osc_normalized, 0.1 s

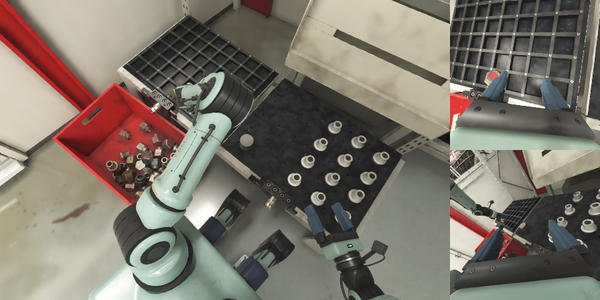R 300 -98 590, 52 82 -22, 72 -56 -40, 94. L 363 498 454, 46 33 -82, 7 -94 -34, 71. Camera 43 39 1272, 26 25 -93, 70 -71 0

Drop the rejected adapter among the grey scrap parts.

[0.000, 0.000, 0.000, 0.000, 0.000, 0.000, -1.00, -0.010, 0.110, 0.000, 0.026, 0.012, -0.009, -0.47]
